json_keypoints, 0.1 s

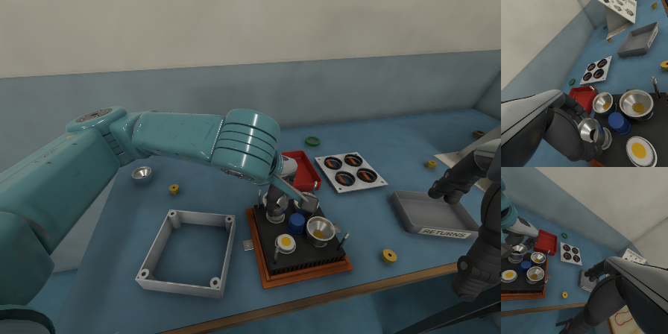R 399 -93 251, 0 0 -100, 100 0 0, 96, tips 15 -12 123, 21 106 124, 4 106 125. L 475 116 101, 0 0 -100, -100 2 0, 46, tips 15 -15 124, 21 -75 125, 3 -76 125. Base. Camera 200 39 439, 67 35 -66, 46 -89 0
{"right": {"points": [399.0, -92.5, 370.5, 341.1, -92.5, 250.5, 457.1, -92.5, 250.5], "thumb": [15.0, -11.9, 123.1], "index": [21.2, 105.6, 124.3], "middle": [4.0, 106.2, 125.3]}, "left": {"points": [475.7, 115.7, 220.6, 442.5, 116.6, 100.7, 508.2, 115.1, 100.6], "thumb": [14.6, -15.0, 124.4], "index": [21.4, -75.1, 125.0], "middle": [3.4, -76.4, 124.9]}, "base": [0.0, 0.0, 0.000]}

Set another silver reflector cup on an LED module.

{"right": {"points": [399.2, -92.6, 370.4, 341.2, -92.6, 250.4, 457.2, -92.6, 250.4]}, "left": {"points": [475.8, 113.5, 217.6, 450.0, 114.2, 97.7, 500.8, 113.0, 97.6], "thumb": [14.4, -27.8, 122.6], "index": [21.1, -70.3, 124.3], "middle": [3.8, -69.5, 123.1]}, "base": [0.1, -0.1, 0.000]}
